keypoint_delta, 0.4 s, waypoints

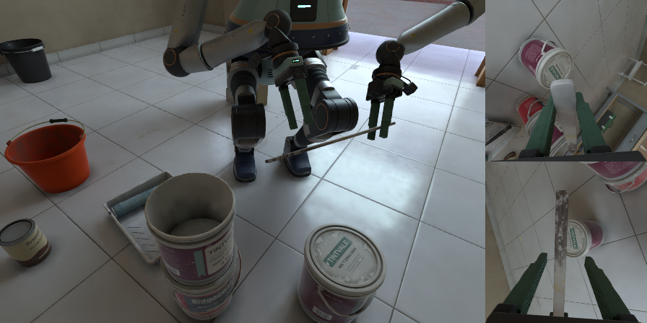R 135 316 547, 24 77 -59, -29 64 71, 60. L 346 372 582, -21 67 -71, 34 -63 -70, 27. Camera 819, 0 62 78, 100 0 0

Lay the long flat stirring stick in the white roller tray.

R503500500500501501500501501 L504499502488516518507483481
